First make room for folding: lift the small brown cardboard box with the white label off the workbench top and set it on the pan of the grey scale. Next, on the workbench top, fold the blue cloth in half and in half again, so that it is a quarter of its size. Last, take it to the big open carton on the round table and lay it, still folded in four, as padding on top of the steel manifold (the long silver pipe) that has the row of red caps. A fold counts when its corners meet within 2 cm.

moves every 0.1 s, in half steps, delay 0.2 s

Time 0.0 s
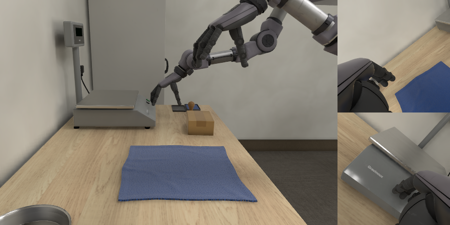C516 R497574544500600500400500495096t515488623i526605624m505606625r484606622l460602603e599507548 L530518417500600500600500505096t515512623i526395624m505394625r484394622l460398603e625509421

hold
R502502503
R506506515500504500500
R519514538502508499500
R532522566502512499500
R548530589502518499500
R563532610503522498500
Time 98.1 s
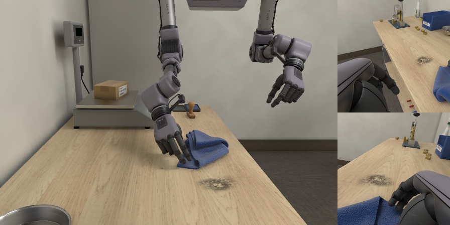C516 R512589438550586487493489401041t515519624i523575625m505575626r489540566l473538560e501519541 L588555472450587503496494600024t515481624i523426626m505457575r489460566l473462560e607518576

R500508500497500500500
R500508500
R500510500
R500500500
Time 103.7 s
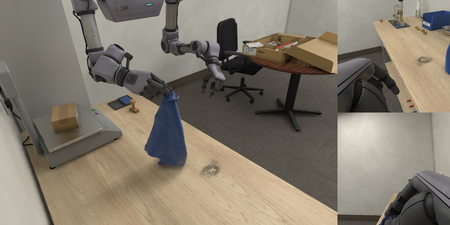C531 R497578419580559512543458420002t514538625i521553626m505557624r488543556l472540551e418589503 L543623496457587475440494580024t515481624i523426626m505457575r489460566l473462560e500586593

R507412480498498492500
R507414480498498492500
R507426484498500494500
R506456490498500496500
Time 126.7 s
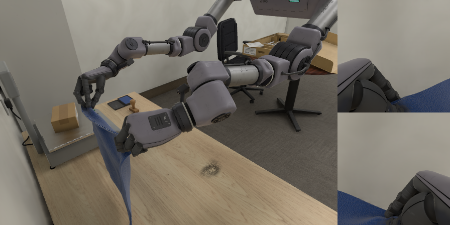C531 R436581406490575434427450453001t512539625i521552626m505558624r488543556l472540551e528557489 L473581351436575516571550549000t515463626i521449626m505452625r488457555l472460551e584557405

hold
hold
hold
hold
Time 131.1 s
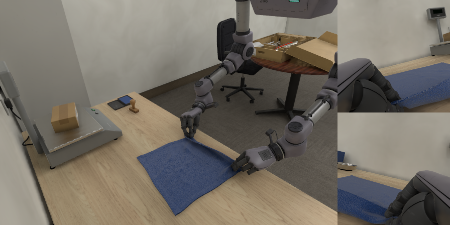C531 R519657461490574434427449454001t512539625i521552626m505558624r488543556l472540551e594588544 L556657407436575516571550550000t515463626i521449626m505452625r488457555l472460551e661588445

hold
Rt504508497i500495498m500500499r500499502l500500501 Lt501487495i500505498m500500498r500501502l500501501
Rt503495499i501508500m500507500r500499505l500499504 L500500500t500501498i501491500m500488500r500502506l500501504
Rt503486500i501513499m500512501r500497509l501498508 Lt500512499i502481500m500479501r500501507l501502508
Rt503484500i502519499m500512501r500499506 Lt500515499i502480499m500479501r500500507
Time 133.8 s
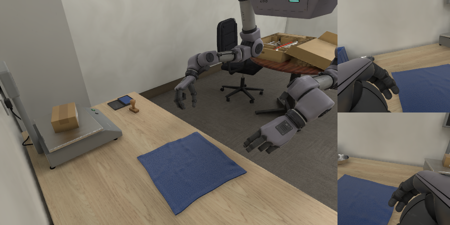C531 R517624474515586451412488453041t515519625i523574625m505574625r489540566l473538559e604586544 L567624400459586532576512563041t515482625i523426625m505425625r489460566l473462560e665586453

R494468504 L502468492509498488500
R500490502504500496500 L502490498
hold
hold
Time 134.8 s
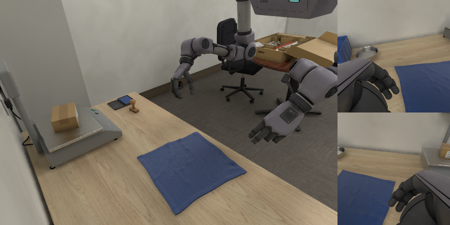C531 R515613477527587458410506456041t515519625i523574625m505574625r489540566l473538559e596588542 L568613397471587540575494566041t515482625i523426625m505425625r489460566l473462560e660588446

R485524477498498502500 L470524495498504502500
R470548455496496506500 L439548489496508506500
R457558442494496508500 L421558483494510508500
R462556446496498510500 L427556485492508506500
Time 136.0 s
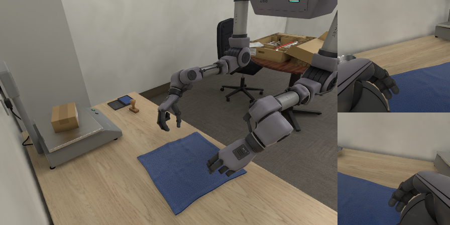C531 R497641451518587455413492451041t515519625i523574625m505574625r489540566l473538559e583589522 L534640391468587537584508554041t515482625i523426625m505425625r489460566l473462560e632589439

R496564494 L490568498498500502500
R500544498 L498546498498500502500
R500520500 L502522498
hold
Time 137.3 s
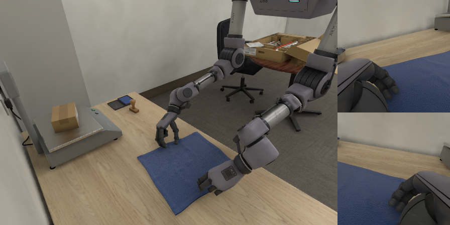C531 R494658447515587454414489451041t515519625i523574625m505574625r489540566l473538559e574588517 L527658389467587536585511552041t515482625i523426625m505425625r489460566l473462560e622587431

R500500500 L500500500t500500499
hold
hold
Rt499500499
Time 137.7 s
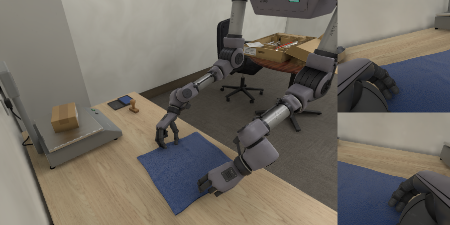C531 R494658447515587454414489451041t516519625i523574625m505574625r489540566l473538559e573588517 L527658389467587536585511552041t515481624i523426625m505425625r489460566l473462560e621587430

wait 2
Ri500499500 Lm500501500
Rt500503500i500496500m500497500 L498502502t500497500i500504500m500504500
R500504500t500504501i500495500m500495500 Lt500496500i500505500m500505500
R500506498i500495500 L498504502m500505500
R502506498t500504500i500495500m500495500 L498506502t500496501i500505500m500505500
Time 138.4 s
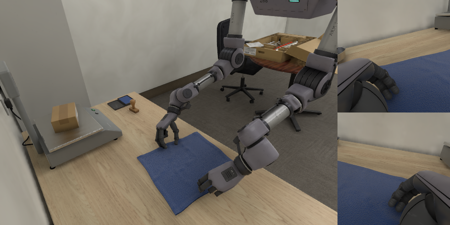C531 R494658447515587454414489451039t515519624i523573625m505574625r489540566l473538559e573588517 L527659389467587536585511552039t515481624i523426625m505426625r489460566l473462560e621587430

Rt499505500i500495500m500495500 L498506502i500505500m500505500
Rt499505500i500495500m500495500 L500506504t499496500i500505500m500505500
Rt499504500i499495500m500495500 Lt499495500i500505500m500505500
Rt499505500i499495500m500495500 Lt499494500i500505500m500506500
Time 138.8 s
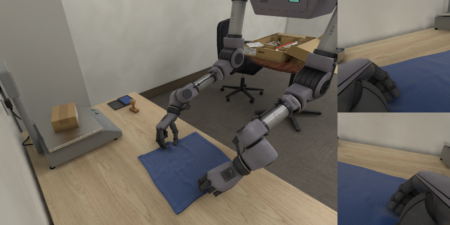C531 R494659447515587454414489451029t516524624i522567625m505568625r489540566l473538559e573588517 L527659389467587536585511552029t516477625i522433625m505432625r489460566l473462560e621587430

Rt499505500i499494500m500495500 L504506504500500498500i500505500m500505500
Rt499505500i499494500m500495500 Lt499494500i500505500m500506500
Rt499505500i499494500m500495500 L504508504t500494500i500505500m500506500
R504508502t500505500i499494500m500495500 Lt500494500i500505500m500506500
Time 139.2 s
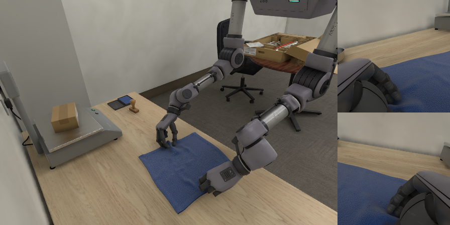C531 R494659447515587453414488451018t516529625i522560626m505564625r489540566l473538559e573588516 L526659389467587536585511552018t515471625i522439625m505437626r489460566l473462560e621587430

Rt500506500i499494500m500495500 Lt500494500i499505500m500501500
Rt500506500i499492499m500495500 Lt500494500i499506500
R508508504t500507499i499492498m500501500 Lt500493500i499506500
Rt500508499 Lt500493499i499507499
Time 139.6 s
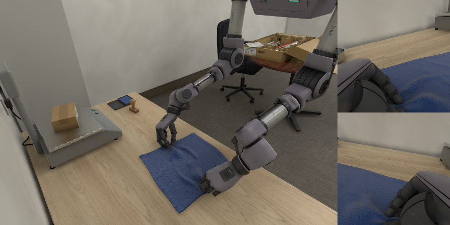C531 R493659446515587453414488451008t515534625i521555627m505559625r489540566l473538559e573588516 L526659389467587535585512552007t515465625i521445626m505442626r489460566l473462560e620586430

Rt500506498i500494498m500498500 L506510504t500490499
Rt501510497i499492497m500495499r500500499l500500499 Lt500493498m500501500
Rt501514495i499489496m500493498r500500497l500500497 L506508504t500489496i499508497m500503499r500500499l500500499
Rt501516495m500494498 Lt501484494i499512496m500506498r500500497l500500497
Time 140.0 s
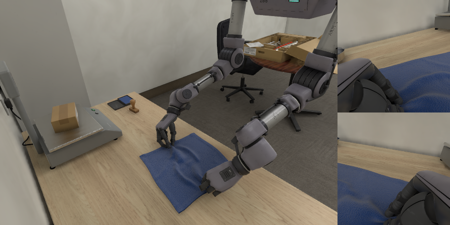C531 R493659447515587453414488451006t515536626i521553627m505559625r489540566l473538559e573588516 L526659389467587535585511552004t515463626i521447627m505441625r489460566l473462560e620586430

Rr500500497 Lt501482494i499512496m500507498
Rr500500497l500500498 Lr500500497
Rl500500498 Lr500500497l500500498
Rr500500497l500500498 Li499512496l500500498
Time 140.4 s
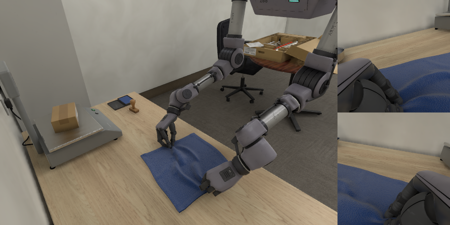C531 R494659446515587453414488451002t515536625i521551626m505555624r489540563l473538556e573588516 L526659389467587535585511552001t515461625i521447626m505443625r489460564l473462557e620586430

Rl500501498 Lr500500497l500500498
Rr500501497l500501498 Ll500500498
Rl500501498 Lr500499497l500499498
R506484502500500502500r500501498l500501498 L508486504500500502500r500499497l500499498
R506448502496500506500r500501498 L508452506496500506500l500499498
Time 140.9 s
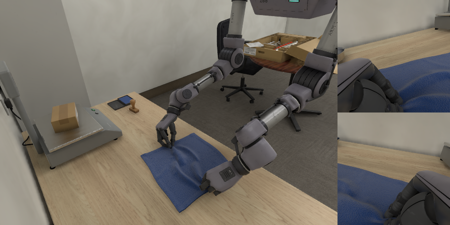C531 R494659446515587453414488451002t515536625i521551626m505555624r488541558l473539553e573588516 L526659389467587535585511552001t515461626i521447626m505444625r489460559l473462554e620586430

R504420500493500512500r500501499l500501499 L504422504492500510500r500499498l500499498
R496410496491500514500t502515495r500501499 L494412500493500512500
R486410491491498514500 L486410495493500514500r500498499l500499499
R473418485491498514500 L476418489493500516500
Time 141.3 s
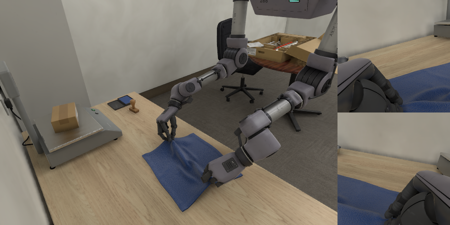C531 R494647447510587451414482452001t514536625i521551626m505554624r488542556l472540551e578589518 L527648390462587532584517551000t514461626i521447626m505444625r488458556l472461552e625588434

R457428478491498516500 L459428482491500518500
R445436470491498516500 L445436474491498518500
R435446467491498516500 L437444469491498516500
R429450467489500517500 L433450467491498516500
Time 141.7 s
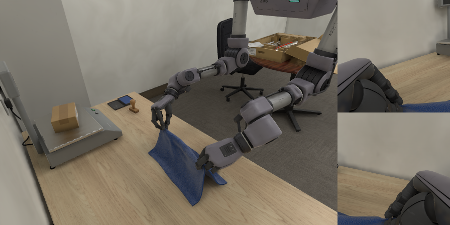C531 R488631443501584446418470452001t515536625i521551626m505554624r488543556l472540551e579589518 L520632387452584527581530550000t514461626i521447626m505444625r488457556l472460551e625588437

R428454465489500517500 L431454467491498518500
R430456465491498516500 L433454467491498518500
R447468474493498512500 L451466474493498512500
R472482489496500508500 L475482487
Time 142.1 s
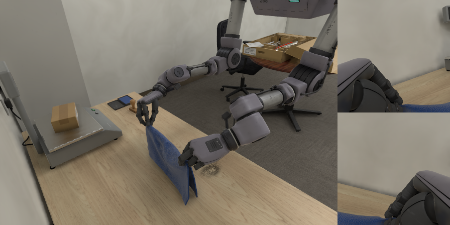C531 R473621436492579440422457454001t515536625i521551626m505554624r488543556l472540551e568587514 L506621380442579521576542549000t514461625i521447626m505444625r488457556l472460551e616585432

L496498500498500502500
hold
hold
hold
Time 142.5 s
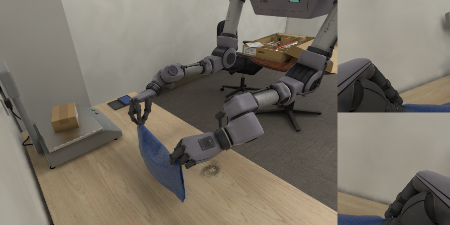C531 R468618433489578438425453455001t515536625i521551626m505554624r488543556l472540551e562586512 L501618378439577519574547548000t514461625i521447626m505444625r488457556l472460551e612583429

R523518513496500502500 L523518513498500504500
R545534526494500504500 L545534526496500506500
R564540539496500504500 L566540537
R562528537498500504500 L564528537498500502500
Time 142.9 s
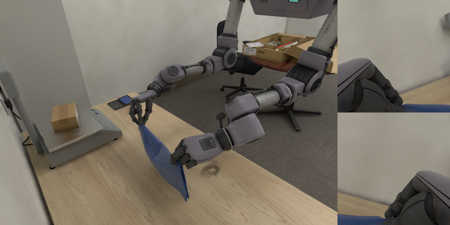C531 R470619435488576437425451455001t515537625i521551626m505554624r488543556l472540551e564586513 L503620379437576518573549547000t514461625i521447626m505444625r488457556l472460551e613584430

R562518535 L560518535
R566520537 L564520539500500502500
R566522539 L566522539
R562524537 L562524537
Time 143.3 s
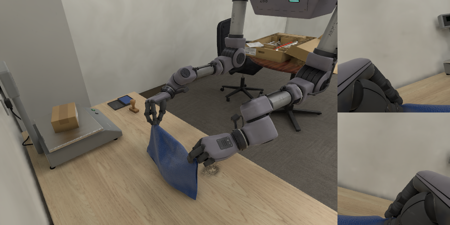C531 R483625442486575436426449456001t515537625i521551626m505554624r488543556l472540551e576589521 L516625387437575517572550547000t514461625i521447626m505444625r488457556l472460551e625588438

R560528535 L560528535
R558534536 L558534536
R555542534 L555542534
R551546532 L549546530
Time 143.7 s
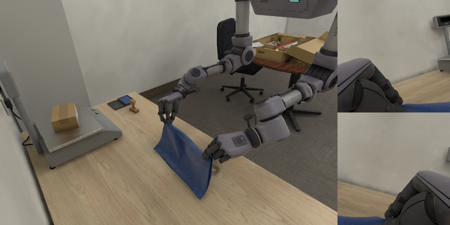C531 R496630450486575436426449456001t515537625i521552626m505554624r488543556l472540551e588590528 L529631394436575517572551547000t514461625i521447627m505444625r488457556l472460551e638590445

R547552528498500502500 L547552528500500502500
R547556528 L547554528498500502500
R545556528498500502500 L545556528498502502500
R545556528498498502500 L545556528498502504500
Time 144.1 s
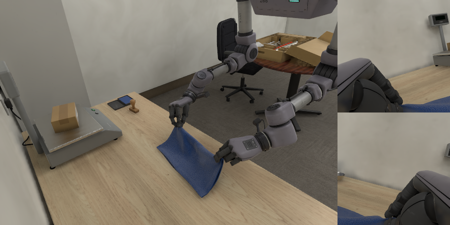C531 R506640456485575435427448457001t515537625i521552626m505554624r488543556l472540551e596589535 L540640401436575517572551547000t514461625i521447627m505444625r488457556l472460551e648589448

R547554528496498504500 L547554528498500504500
R549550530496500504500 L549550528498500504500
R541536528 L541534524498500504500
R531520519 L533520517
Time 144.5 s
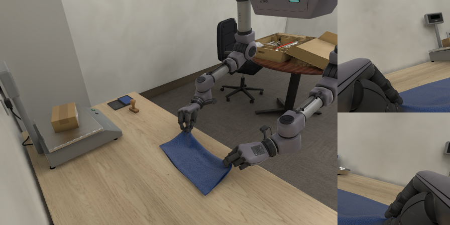C531 R516651462483573434428445457001t515537625i521552626m505554624r488543556l472540551e597588543 L549651406434574515571554546000t514461625i521447627m505444625r488457556l472460551e656589447

R523510513 L523510513
R518508511 L517508511
L510504508
hold
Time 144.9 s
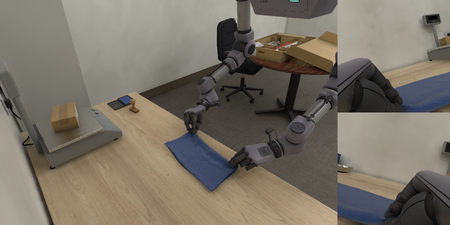C531 R522655466483573434428445458001t515537625i521552626m505554624r488543556l472540551e597586549 L555656410433573514570555546000t514461625i521447627m505444625r488457556l472460551e661588445

hold
hold
hold
R500500500500500502500t501509497i500496499m500502500r500499502l500499501 Lt501491497i499506498m500500499r500501502l500500501
Rt500496499i501509500m500510501r500498506l501498505 Lt501505499i501493500m500492500r500503506l500501504
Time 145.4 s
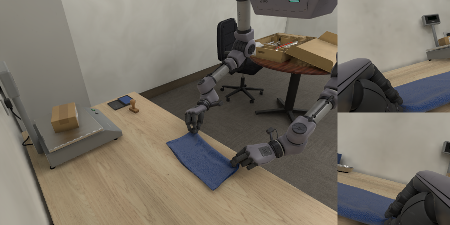C531 R523656466483573434428445458001t515537625i521552626m505554624r488543556l472540551e597586550 L556656410433573515570555546000t514461625i521447627m505444625r488457556l472460551e662587445

Rt500487499i501513499m500516501r500498506 Lt501515499i501489499m500486500r500501507l501502508
Rt500485500i502518499m500514501r500499506l500499505 Lt501518499i502483498m500486500r500502508
Rr500499506l500499505
Lt500506500i501492500
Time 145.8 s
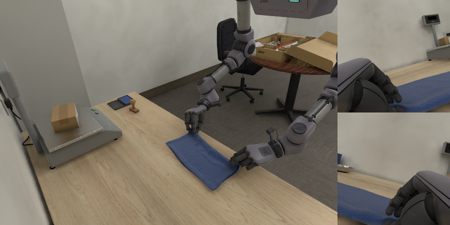C531 R523656466482573434429444458018t515530624i522561625m505566625r489541561l473538555e597586550 L556656410433573515570555546017t515468625i522439626m505434625r488459562l473462557e662587445

Rt500499500i500502500 Lm500500501
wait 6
L502500500
hold
hold
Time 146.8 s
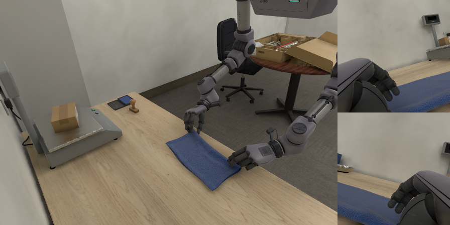C531 R523656466482573434429444458034t515522624i523571626m505571625r489540566l473537560e597586550 L556656410433573515570555546034t515478625i523428626m505429626r489460566l473462559e662587445

hold
R505470522502500496500t500497500i500503500m500503500 L522470491502500498500t500502500i500498500m500497500
R508440542504500492500 L541442484506500494500t500503500i500497500
R504434540505502488500t500497500 L541436484510498490500
R493444520507502486500m500501500 L521446485511496485500
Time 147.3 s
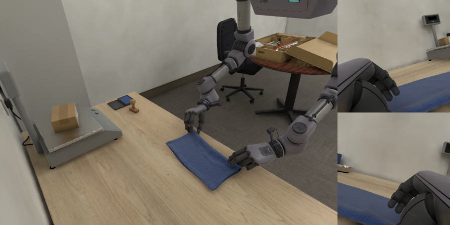C531 R523654467483573434428445457035t515522624i523572626m505572625r489540566l473537560e599586551 L557654410433573515570555546035t515478625i523428626m505428626r489460566l473462559e664587446

R484450507509504484500 L507450484511494485500
R484446507511504480500 L507448482513494481500
R484442507513504475500 L509442482517492477500
R478434505517504471500 L505434476519492473500
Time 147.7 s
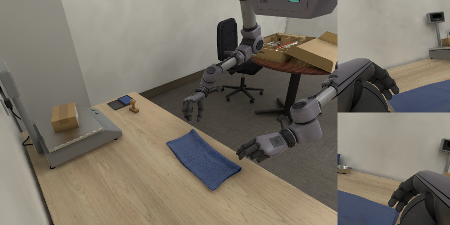C531 R523642473491578438423455455040t515519624i523574626m505574625r489540566l473537560e609583551 L564642407440577520574545551040t515481625i523425626m505426626r489460566l473462559e670584453

R476432505517506469500 L505434476519492473500
R476432505517506469500 L505432474521492471500
R476432505517504469500 L505432476521492471500
R476434503517504469500 L505434476521492471500
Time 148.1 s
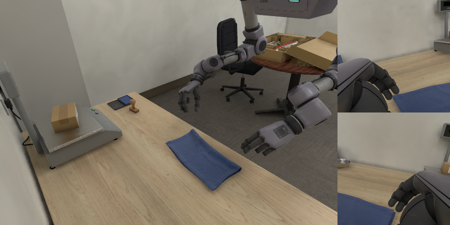C531 R520630475505584446415475454040t515519624i523574626m505574625r489540566l473537560e610583547 L566630403452583528577525559040t515481625i523425626m505426626r489460566l473462559e668584456

R476432505517504469500 L507434476521492473500
R482448503513504475500 L505446480517494477500
R490474502 L502472490
hold
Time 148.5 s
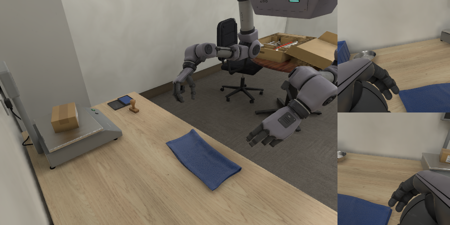C531 R516616476522587455411500455040t515519624i523574626m505574625r489540566l473537560e600587543 L568616398467586538576500565040t515481625i523425626m505426626r489460566l473462559e663587449

R502500502
hold
B500499501
B499495506
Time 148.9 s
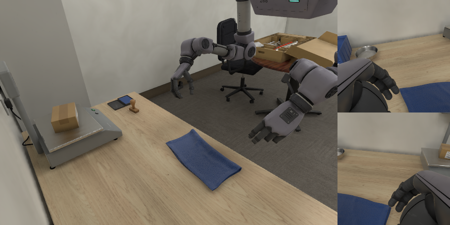C531 R515613477526587457410506456040t515519624i523574626m505574625r489540566l473537560e596588543 L568613397471587541575494566040t515481625i523425626m505426626r489460566l473462559e661588445

B499488513
B498481521
B497475528
B496470534
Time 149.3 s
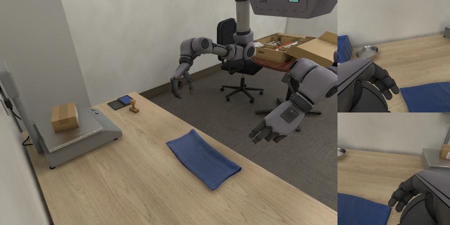C531 R515613476527586458411506455040t515519624i523574626m505574625r489540566l473537560e594588544 L569613398471587540574494567040t515481625i523425626m505426626r489460566l473462559e660588448

R500500500 B496463541
B496458547
B496452553
B496448558
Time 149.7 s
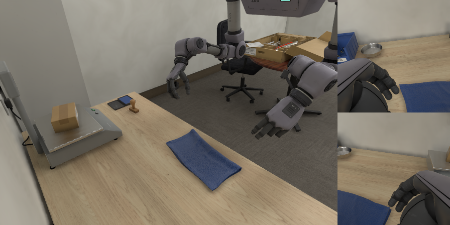C531 R511613477531587461416506447040t515519624i523574626m505574625r489540566l473537560e583588552 L572613404467587537567494574040t515481625i523425626m505426626r489460566l473462559e659588462

B496443563
B496438569
B495435572
B495432576
